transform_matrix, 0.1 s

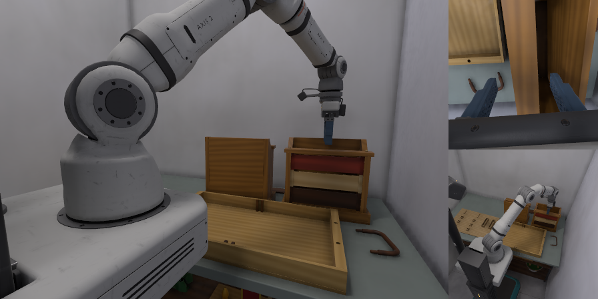R 648 -275 262, 0 0 -100, 99 11 0, 69. Base. Camera -180 -320 343, 88 46 -15, 46 -89 -1
matrix: -0.115 0.993 0.002 0.648 0.993 0.115 0.000 -0.275 0.000 0.002 -1.000 0.262; gripper: 0.069
base: 0.000 0.000 0.000

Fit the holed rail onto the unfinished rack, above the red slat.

matrix: -0.115 0.993 0.000 0.628 0.993 0.115 0.001 -0.277 0.001 0.000 -1.000 0.291; gripper: 0.080
